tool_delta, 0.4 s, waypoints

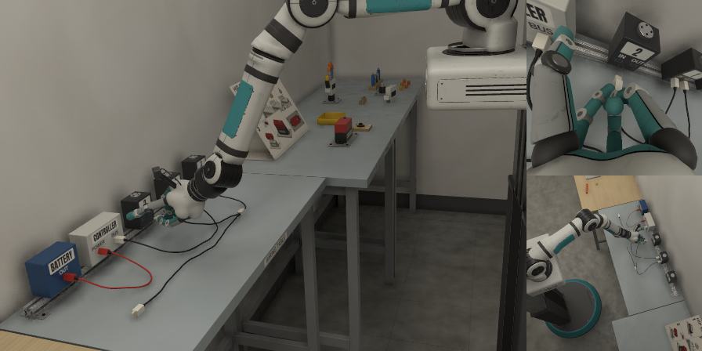R -291 545 1298, -68 58 44, 70 36 61, 71, tips 0 -91 147, -13 4 122, 8 16 150, 13 -17 92, -4 -6 145. Base. Camera 610, -2 33 94, 100 7 0

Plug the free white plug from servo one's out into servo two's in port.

R501497521504511506485i499500498m492488493r500500501l508508494 B500500500
